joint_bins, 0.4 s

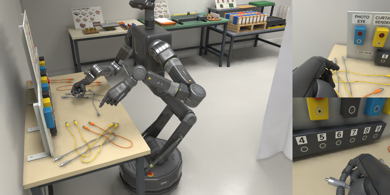R joints 25 19 -44 110 -6 -84 97, 493 -76 68, 34 39 -86, 77 -64 0, 2, tips 17 34 106, 19 57 108, 6 45 63, -10 43 56, -22 42 50. L joints -23 60 37 136 61 -70 68, 370 354 237, 28 -49 -83, -87 -50 0, 72, tips 15 12 123, 15 -106 124, 6 -44 74, -10 -40 66, -21 -39 59. Torso joints 329. Base. Camera 607 1485 880, -32 -82 -48, -93 37 -2

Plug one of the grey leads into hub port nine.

132 123 152 107 106 91 160 0 128 128 128 128 128 128 128 128 128 128 128 128 128 128 128 128 128 128 128 128 128 128 190 128 128 128 128 128 128 128 128 128 128 128 128 128 128 128 128 128 128 128
